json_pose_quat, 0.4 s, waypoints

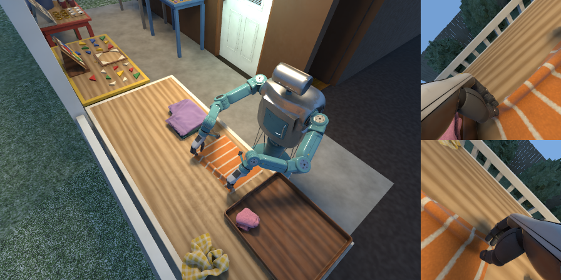R 718 -141 836, -9 0 -100, 100 -1 -9, 22, tips 15 29 125, 21 65 125, 4 65 126. L 711 166 847, -1 0 -100, -100 2 1, 0, tips 13 -37 124, 20 -50 125, 5 -51 125. Base. Camera 1207 539 1970, -41 -48 -77, -79 61 4
{"right": {"position": [0.718, -0.141, 0.836], "rotation": [0.035, -0.710, -0.703, 0.032], "gripper": 0.022, "thumb": [0.015, 0.029, 0.125], "index": [0.021, 0.065, 0.125], "middle": [0.004, 0.065, 0.126]}, "left": {"position": [0.711, 0.166, 0.847], "rotation": [0.002, 0.702, -0.712, -0.003], "gripper": 0.000, "thumb": [0.013, -0.037, 0.124], "index": [0.020, -0.050, 0.125], "middle": [0.005, -0.051, 0.125]}, "base": [0.000, 0.000, 0.000]}

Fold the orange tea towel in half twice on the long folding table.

{"right": {"position": [0.730, -0.142, 0.831], "rotation": [0.069, -0.708, -0.700, 0.066], "gripper": 0.020}, "left": {"thumb": [0.018, -0.063, 0.112], "index": [0.019, -0.032, 0.117], "middle": [0.005, -0.042, 0.120]}}
